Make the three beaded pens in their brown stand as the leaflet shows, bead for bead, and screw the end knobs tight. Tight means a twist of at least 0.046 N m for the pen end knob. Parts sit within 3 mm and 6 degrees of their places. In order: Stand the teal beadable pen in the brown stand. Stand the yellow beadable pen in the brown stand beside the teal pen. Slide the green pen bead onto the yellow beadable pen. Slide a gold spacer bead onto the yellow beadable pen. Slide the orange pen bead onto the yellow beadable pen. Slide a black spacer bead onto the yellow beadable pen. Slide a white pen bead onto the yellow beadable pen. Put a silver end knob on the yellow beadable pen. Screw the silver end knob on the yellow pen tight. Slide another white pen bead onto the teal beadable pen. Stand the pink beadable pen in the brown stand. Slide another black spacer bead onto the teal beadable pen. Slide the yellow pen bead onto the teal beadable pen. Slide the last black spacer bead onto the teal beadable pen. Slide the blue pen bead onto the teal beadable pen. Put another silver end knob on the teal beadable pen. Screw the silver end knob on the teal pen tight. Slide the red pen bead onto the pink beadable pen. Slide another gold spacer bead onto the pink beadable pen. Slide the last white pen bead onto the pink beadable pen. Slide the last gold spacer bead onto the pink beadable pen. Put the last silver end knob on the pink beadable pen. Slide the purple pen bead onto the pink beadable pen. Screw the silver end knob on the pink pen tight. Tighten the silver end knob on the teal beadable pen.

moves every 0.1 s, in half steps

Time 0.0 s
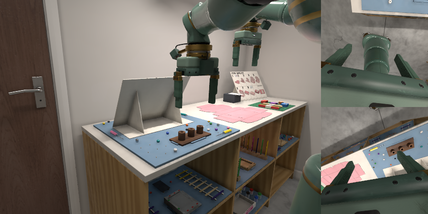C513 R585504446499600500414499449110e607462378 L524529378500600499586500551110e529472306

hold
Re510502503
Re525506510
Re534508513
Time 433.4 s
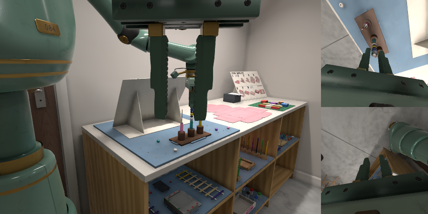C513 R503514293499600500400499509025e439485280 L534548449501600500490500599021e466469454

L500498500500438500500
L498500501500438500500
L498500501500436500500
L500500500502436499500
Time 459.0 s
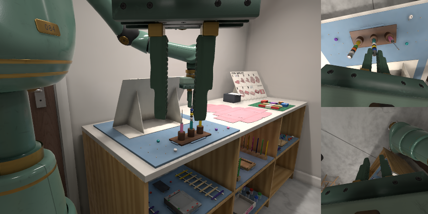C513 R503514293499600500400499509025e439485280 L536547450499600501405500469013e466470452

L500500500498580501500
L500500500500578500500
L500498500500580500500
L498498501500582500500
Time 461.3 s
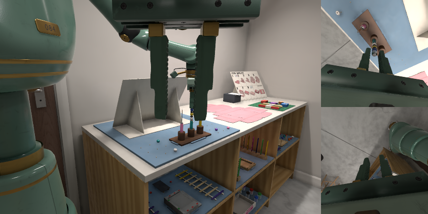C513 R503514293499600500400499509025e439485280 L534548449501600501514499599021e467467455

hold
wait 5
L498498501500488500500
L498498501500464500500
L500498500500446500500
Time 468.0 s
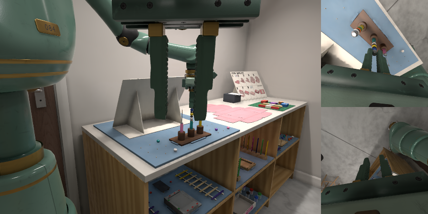C513 R503514293499600500400499509025e439485280 L535548451498600500465499406013e465472450

L500498500500580500500
L498498501500582500500
L498498501500580500500
L499498498500580500500
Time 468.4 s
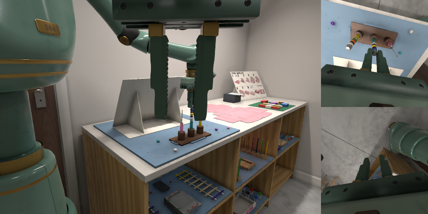C513 R503514293499600500400499509025e439485280 L535548451498600501422499437013e466470452

L499500498500580500500
L500500500500580500500
L500498500498580501500
L497498499498580501500
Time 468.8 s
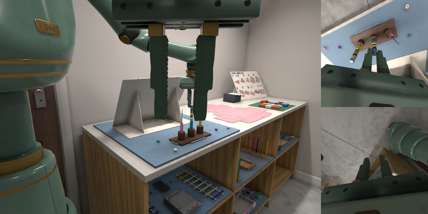C513 R503514293499600500400499509025e439485280 L536548450499600501400499499013e467469452

L497500499500578500500
L498500501500580500500
L500498500500580500500
L500498500500580500500
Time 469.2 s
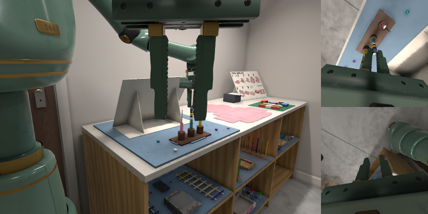C513 R503514293499600500400499509025e439485280 L535548449499600502413499549012e467468453

L500498500500580500500
L500500500498580501500
L499500498498580501500
L499498498499580498500
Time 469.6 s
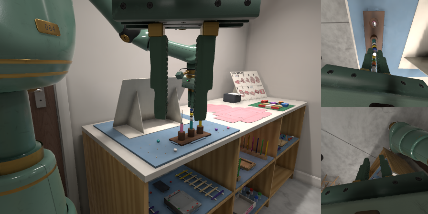C513 R503514293499600500400499509025e439485280 L535548448500600501462499593012e467467454

L500498500499580498500
L498498501500582500500
L500498500500564500500
L500498500500534500500
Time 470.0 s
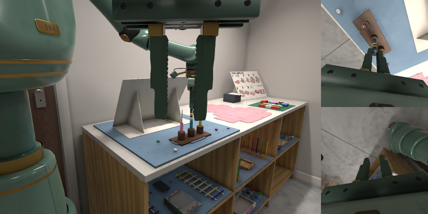C513 R503514293499600500400499509025e439485280 L534548449501600501512499599012e467466455

hold
hold
L500498500500498500509
hold
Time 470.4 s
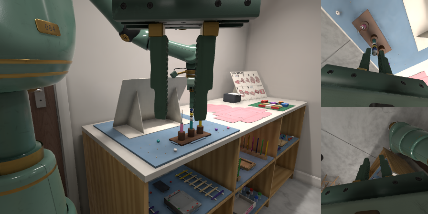C513 R503514293499600500400499509025e439485280 L534548449501600501514499599021e467466456

L499500498
hold
hold
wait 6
L496500501
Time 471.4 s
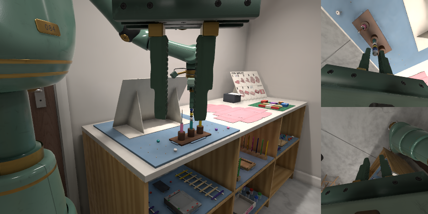C513 R503514293499600500400499509025e439485280 L534548448501600501513499599021e467466455

hold
L497500503
hold
L500500500500500500497
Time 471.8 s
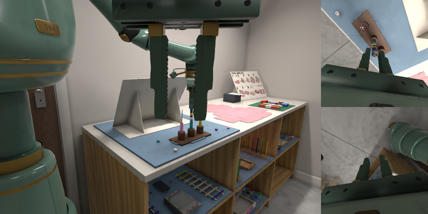C513 R503514293499600500400499509025e439485280 L533548449501600501513499599021e466466456

hold
L500498500500500500497
hold
L498498501500500500497
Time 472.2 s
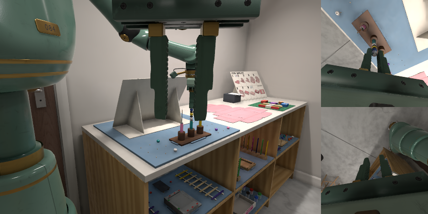C513 R503514293499600500400499509025e439485280 L534548449501600501513499599013e466466456

hold
L500500500500500500497
hold
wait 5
L500500500
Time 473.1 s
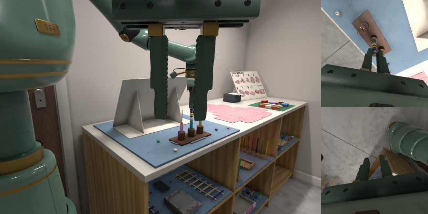C513 R503514293499600500400499509025e439485280 L534548449501600501513499599013e467466456

L503500501
L504500501
L503500501
hold
hold
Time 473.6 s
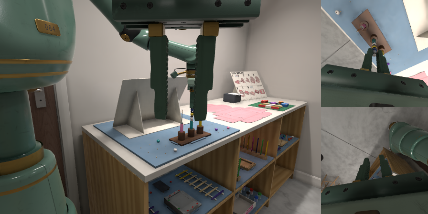C513 R503514293499600500400499509025e439485280 L534548449501600501513499599012e467466455

hold
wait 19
L500500500500500500509
hold
hold
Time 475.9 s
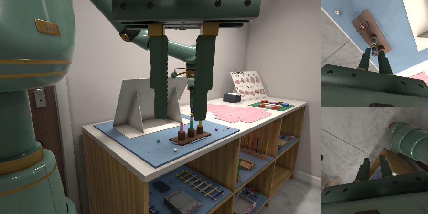C513 R503514293499600500400499509025e439485280 L534548449501600501513499599021e467466455

hold
hold
hold
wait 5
L498498501500486500500
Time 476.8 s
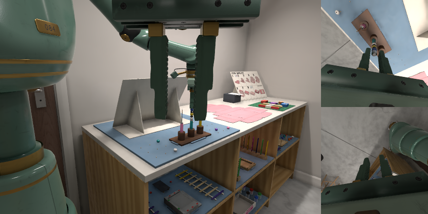C513 R503514293499600500400499509025e439485280 L534548449501600501512499599021e467466455

L498498501500462500500
L500500500499444498500
L499500498499438498500
L499498498500438500500
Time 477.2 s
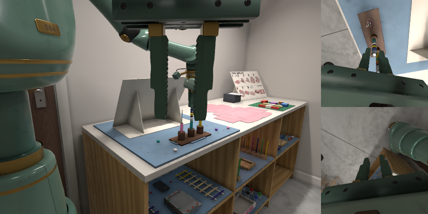C513 R503514293499600500400499509025e439485280 L535548449501600501472500596021e467467455

L500498500500438500500
L500500500500438500500
L498500501500438500500
L498498501502438499500
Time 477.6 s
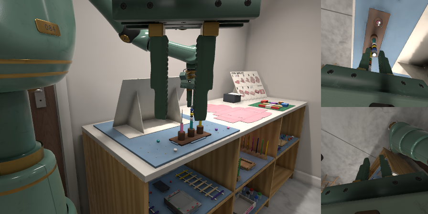C513 R503514293499600500400499509025e439485280 L535548449501600501432500573021e467467454

L500498500501438497500
L500500500499438498500
L498500501500438500500
L498500501500438500500
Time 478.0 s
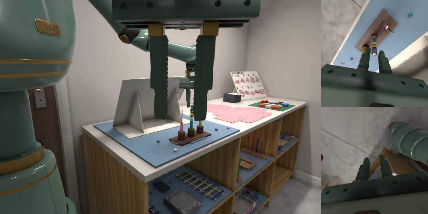C513 R503514293499600500400499509025e439485280 L536548450501600502406500534021e466468454

L499500498500438500500
L499498498500440500500
L500498500499438498500
L500500500499438498500
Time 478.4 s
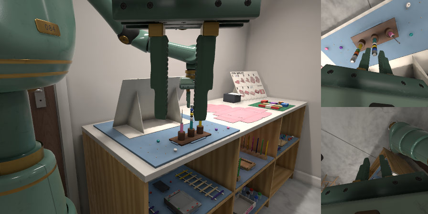C513 R503514293499600500400499509025e439485280 L536548450501600502401501489021e466469453

L500500500500440500500
L498498501500438500500
L500498500500438500500
L500500500500438500500
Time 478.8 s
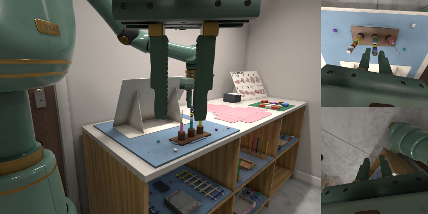C513 R503514293499600500400499509025e439485280 L536548451500600502416501445021e466470452

L500500500499440498500
L497498499501438497500
L497498499502438499500
L500500500500438500500
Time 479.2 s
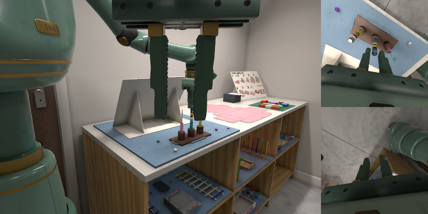C513 R503514293499600500400499509025e439485280 L535548452500600502449502414021e465471452

L502500499499438498500
L500500500500438500500
L498498501500452500500
hold
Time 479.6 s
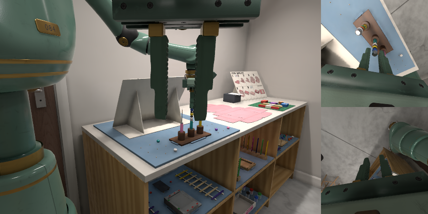C513 R503514293499600500400499509025e439485280 L535548452500600502486502401021e465472450

L498500501500494500500
L500500500
hold
hold
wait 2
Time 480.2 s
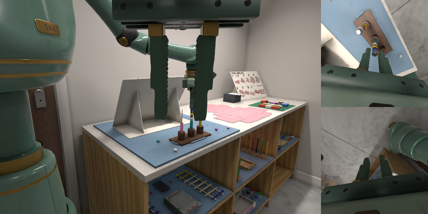C513 R503514293499600500400499509025e439485280 L535548452499600502487502401021e465472450

L500498500500500500497
L500498500500500500497
L498500501500500500497
hold
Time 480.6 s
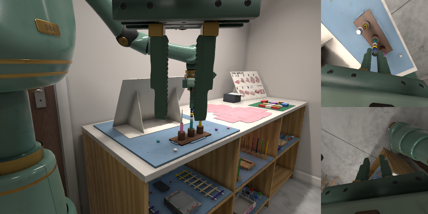C513 R503514293499600500400499509025e439485280 L535548452499600502487502401015e465472450

L500500500500500500497
L499498498
L499498498500500500497
hold
L500500500500500500497
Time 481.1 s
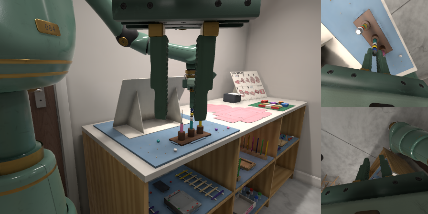C513 R503514293499600500400499509025e439485280 L535548452499600502487502401013e465472450

hold
hold
hold
L498498501
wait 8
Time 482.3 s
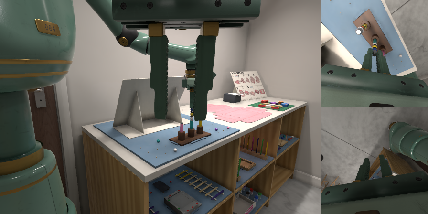C513 R503514293499600500400499509025e439485280 L535548452499600502487502401012e465472450

hold
hold
L500500500500508500500
L500500500500520500500
L500498500500528500500
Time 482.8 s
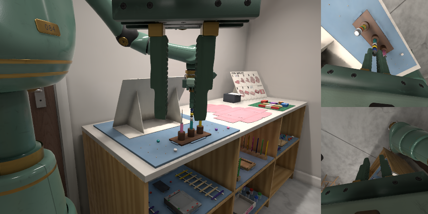C513 R503514293499600500400499509025e439485280 L535548452500600502477502403012e465472450

L500498500500530500500
L500498500500530500500
L498500501500532500500
L498500501500532500500
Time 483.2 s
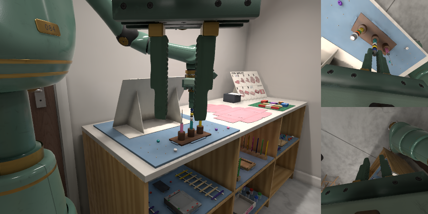C513 R503514293499600500400499509025e439485280 L535548452500600502458502409012e465471451

L498500501500530500500
L500498500500530500500
L500498500501532502500
L500498500501532502500
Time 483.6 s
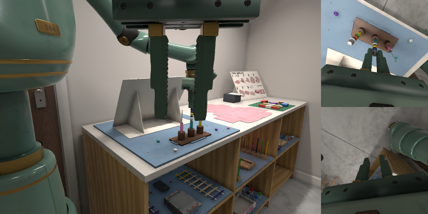C513 R503514293499600500400499509025e439485280 L536548451500600502436501423012e465471452

L498500501500530500500
L498500501500530500500
L497500499500530500500
L500500500500532500500
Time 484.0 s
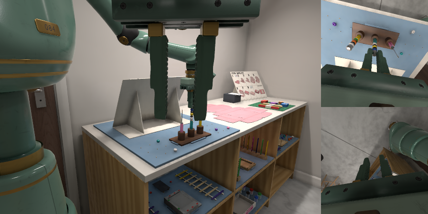C513 R503514293499600500400499509025e439485280 L536548451500600502420501440012e465470452

L500498500500532500500
L498498501500530500500
L497500499500530500500
L499500498501524502500
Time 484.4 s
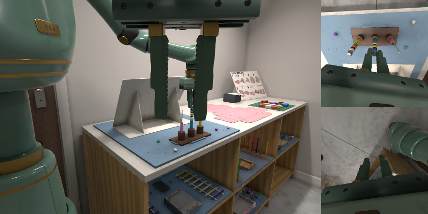C513 R503514293499600500400499509025e439485280 L536548451501600502408501460012e465470453

hold
L500498500
hold
hold
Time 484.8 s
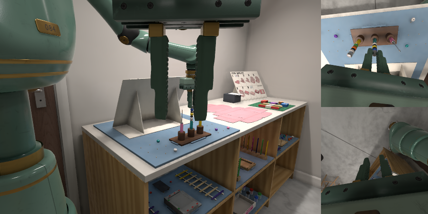C513 R503514293499600500400499509025e439485280 L536548451500600502407501462012e466470452

L498498501500516500500
L500498500500546500500
L500500500500568500500
L498500501500574500500
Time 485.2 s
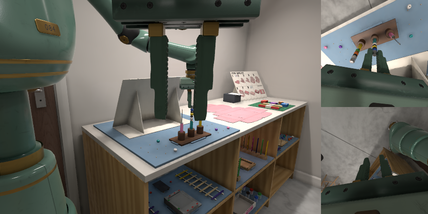C513 R503514293499600500400499509025e439485280 L536548450501600502400501498012e466469453

L498498501501574502500
L500498500501574502500
L500500500500574500500
L499500498500576500500
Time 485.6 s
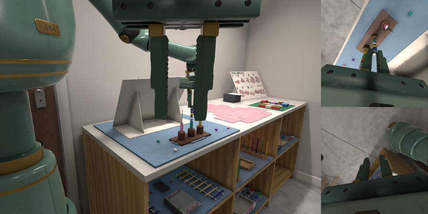C513 R503514293499600500400499509025e439485280 L536548450501600501414500551013e466468454

L497500499501576502500
L500498500500470500500
L501498502
hold
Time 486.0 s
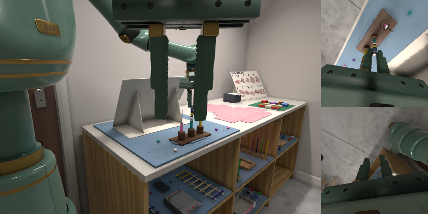C513 R503514293499600500400499509025e439485280 L536548450501600501411500545013e467468454

hold
hold
L500500500500500500514
L500500500500500500508
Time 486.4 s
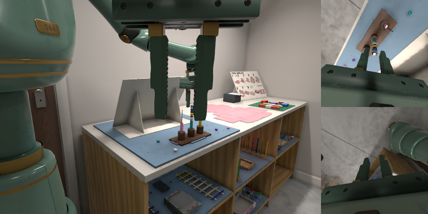C513 R503514293499600500400499509025e439485280 L536548450501600501411500545027e467468454

L500498500500500500497
L497498499500500500497
hold
hold
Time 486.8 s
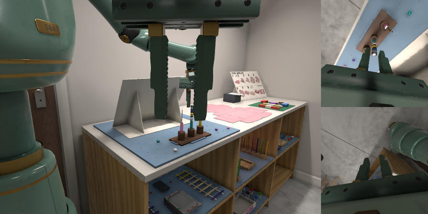C513 R503514293499600500400499509025e439485280 L536548450501600501411500545022e466468454

hold
hold
L500500500500500500503
hold
L500498500500500500497
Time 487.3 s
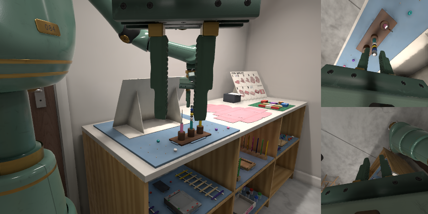C513 R503514293499600500400499509025e439485280 L536548450501600501411500545025e467468454

hold
hold
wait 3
L500500500500486500503
L500500500500462500500
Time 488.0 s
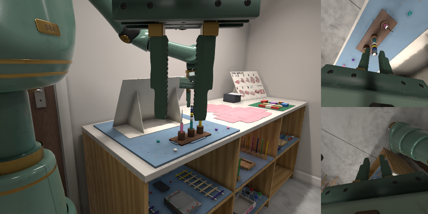C513 R503514293499600500400499509025e439485280 L536548450501600501409500542025e467468454

L499500498499444498497
L498500501500520500500
L498498501501546502497
hold
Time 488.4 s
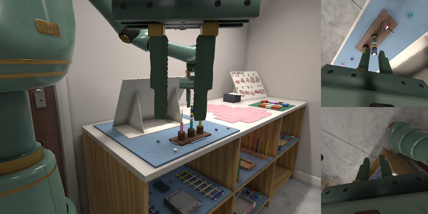C513 R503514293499600500400499509025e439485280 L536548450500600502409500542022e467468454

hold
hold
L500500500499502498519
L500500500500506500500
L500500500500508500500
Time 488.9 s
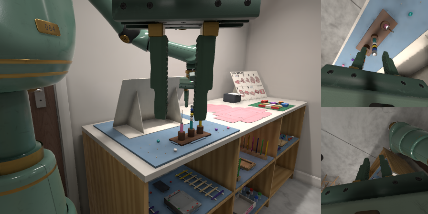C513 R503514293499600500400499509025e439485280 L536548450501600501410500543041e467468454

L499500498500508500500
L500498500500508500500
L498498501500508500500
L498500501500508500500
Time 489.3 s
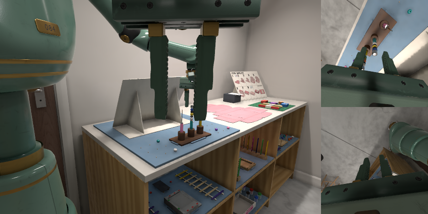C513 R503514293499600500400499509025e439485280 L536548450501600501413500549041e467468454

L500500500500510500500
L500500500500508500500
L499498498500504500500
hold
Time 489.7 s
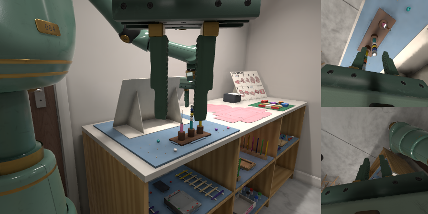C513 R503514293499600500400499509025e439485280 L536548450501600501416500553041e467468454

hold
hold
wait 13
L500500500500488500500
L500500500500468500500
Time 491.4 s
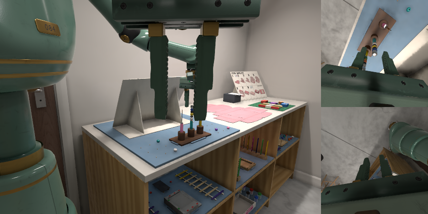C513 R503514293499600500400499509025e439485280 L536548450501600501414500550041e467468454

L499498498500456500500
L497498499500450500500
L500500500499448498500
L500500500499448498500
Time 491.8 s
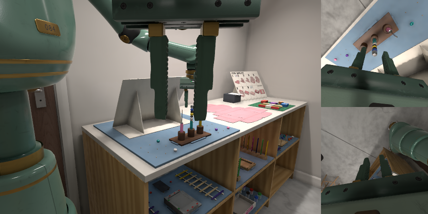C513 R503514293499600500400499509025e439485280 L536548450501600501401500517041e467468453

L498500501500450500500
L498498501500450500500
L500498500500450500500
L500500500500450500500
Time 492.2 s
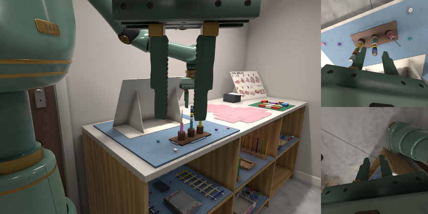C513 R503514293499600500400499509025e439485280 L536548450500600501402501479041e466469453

L500500500502450499500
L498500501502450499500
L499498498499462498500
L499498498499480498500
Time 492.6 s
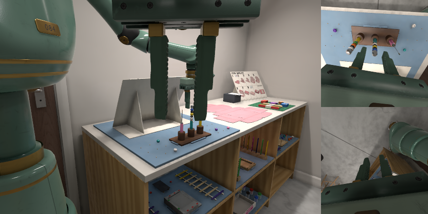C513 R503514293499600500400499509025e439485280 L536548451500600502414501449041e466470452

L500498500500494500500
L498500501
hold
hold
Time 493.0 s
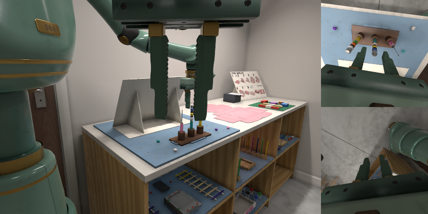C513 R503514293499600500400499509025e439485280 L536548451500600502417501445041e466470452

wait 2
L500498500500500500497
L500498500500500500497
L500500500500500500497
hold
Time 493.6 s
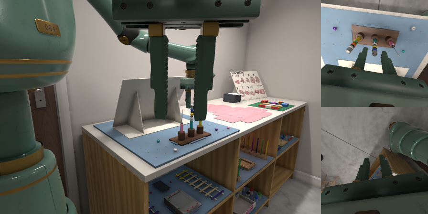C513 R503514293499600500400499509025e439485280 L536548451500600502417501445035e466470452

L499500498500500500497
L499498498
L500498500500500500497
hold
